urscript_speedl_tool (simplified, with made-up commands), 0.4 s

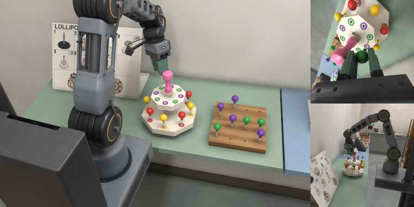R -22 664 933, 13 96 -23, -49 27 83, 26. Base. Camera 894, -4 67 74, 100 6 0

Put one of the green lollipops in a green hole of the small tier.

speedl(in_tool([-0.001, 0.011, 0.038, 0.00, 0.06, -0.02]), a=5)
rq_move(201)
set_base([0.000, 0.000, 0.000])
